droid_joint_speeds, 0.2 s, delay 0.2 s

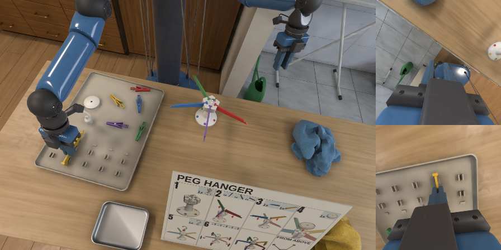R joints 30 21 62 0 -69 -1, 540 -481 854, 22 -12 -97, -48 -88 0, 4. L joints 20 -6 122 5 -102 -19, 415 320 992, 25 0 -97, 0 -100 0, 24. Torso joints 806. Camera 852 -205 1556, -41 19 -89, 24 97 9

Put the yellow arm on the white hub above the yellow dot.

[0.00, -0.02, 0.21, 0.00, -0.19, 0.00, 1.00, -0.01, 0.00, 0.00, 0.00, 0.00, 0.01, 0.75, 0.000]
